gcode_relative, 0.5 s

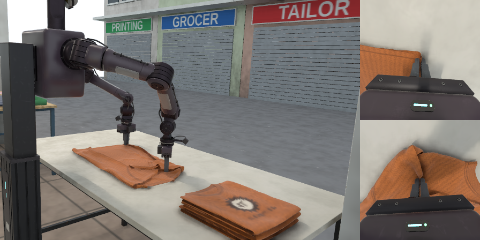R 467 -271 16, 0 0 -100, -67 -74 -1, 3. L 575 251 14, 0 0 -100, 100 1 0, 4. Base. Camera -501 -1410 524, 66 73 -18, 74 -67 5

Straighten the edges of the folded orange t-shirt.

T1 G91 G1 X9.6 Y-0.5 Z14.5 A0.0 B0.0 C0.0 S5.2
T2 G91 G1 X-0.3 Y0.5 Z7.4 A0.0 B0.0 C0.0 S6.4
